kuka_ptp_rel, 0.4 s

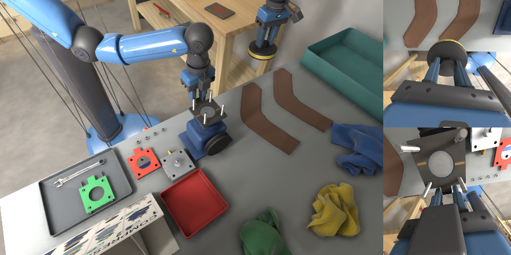R joints -22 33 73 0 -106 49, 584 -9 1035, 0 0 -100, -46 -89 0, 28. L joints 8 49 56 0 -105 135, 688 298 1107, 0 0 -100, -60 -80 0, 36. Torso joints 829. Base. Camera 827 -452 1589, -29 49 -82, 86 51 0

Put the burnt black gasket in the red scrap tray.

R: PTP_REL {A1 0.02, A2 0.15, A3 -0.08, A4 0.02, A5 -0.12, A6 -0.01}
R: GRIP(0.0)
L: PTP_REL {A1 -0.02, A2 0.03, A3 -0.06, A4 -0.01, A5 0.03, A6 0.02}
L: GRIP(0.0)
